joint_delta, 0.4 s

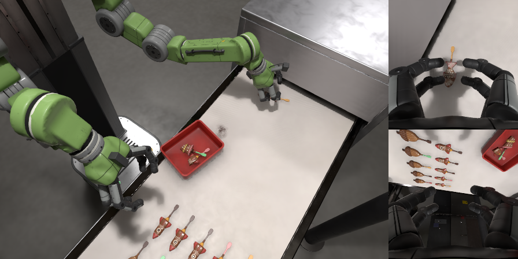R joints 5 4 76 67 118 165 1, 581 -190 262, 49 16 -86, -31 95 0, 60, tips 18 -38 139, 18 38 139, -18 38 139, -18 -38 139. L joints 11 6 54 56 14 -100 130, 656 386 68, 44 38 -81, 43 -89 -18, 29, tips 18 23 131, 18 -23 130, -18 -23 130, -18 23 130. Torso joints 714. Camera 788 -274 844, -30 40 -87, 80 60 0

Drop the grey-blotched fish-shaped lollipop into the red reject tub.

R500500500500500500500499t500500500i500500500m500500500r500500500 L504501482502476538496499t500500500i500500500m500500500r500500500
